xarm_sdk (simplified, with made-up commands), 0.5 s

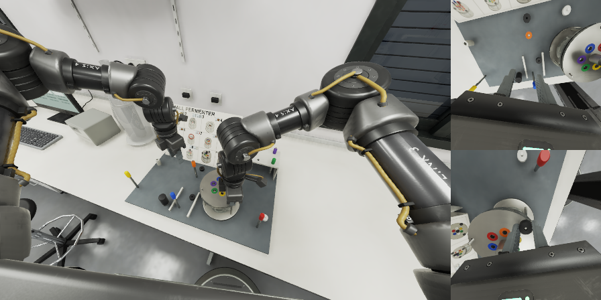R 385 11 172, 0 0 -100, -99 -16 0, 25. L 499 240 241, 0 0 -100, -59 -81 0, 42. Base. Camera 131 9 682, 69 7 -72, 10 -99 0
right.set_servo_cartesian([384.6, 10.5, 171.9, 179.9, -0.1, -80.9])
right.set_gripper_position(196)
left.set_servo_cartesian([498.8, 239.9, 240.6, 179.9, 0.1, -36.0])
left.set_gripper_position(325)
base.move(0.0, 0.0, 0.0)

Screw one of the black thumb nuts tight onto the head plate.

right.set_servo_cartesian([384.0, 10.5, 171.7, 179.9, 0.0, -132.2])
right.set_gripper_position(280)
left.set_servo_cartesian([499.0, 239.5, 240.9, 180.0, 0.1, -36.0])
